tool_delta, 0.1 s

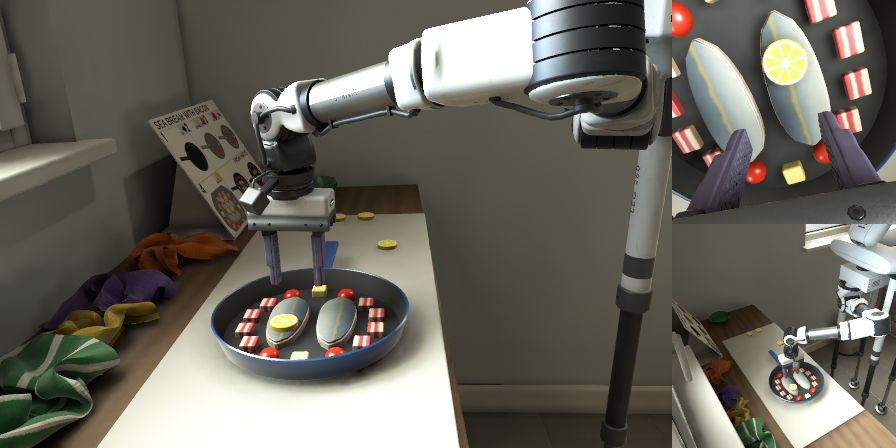R -72 304 698, 0 100 0, -98 0 21, 52. Base. Camera 391, -2 31 95, 100 6 0

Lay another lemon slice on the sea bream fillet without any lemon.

R438484488500500518500 B500500500
